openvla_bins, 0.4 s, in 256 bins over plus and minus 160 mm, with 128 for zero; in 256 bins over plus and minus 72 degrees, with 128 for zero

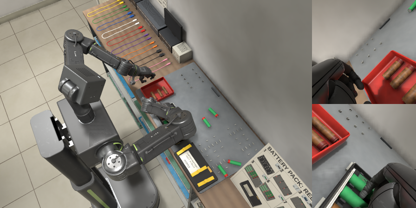R 56 50 1539, 7 52 85, 87 -44 20, 8, tips 12 24 104, 13 54 105, 5 37 63, -8 34 56, -17 33 50. L -43 -134 1579, 17 48 86, -91 42 -6, 12, tips 14 -22 90, 14 -57 91, 5 -36 62, -8 -33 55, -18 -33 50. Base. Camera 1370, -7 -52 -85

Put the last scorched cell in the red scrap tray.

127 129 128 128 127 128 26 128 128 128 128 128 128 128 128 128 128 128 128 128 128 128 128 128 128 128 128 128 39 128 128 128 128 128 128 128 128 128 128 128 128 128 128 128 128 128 128
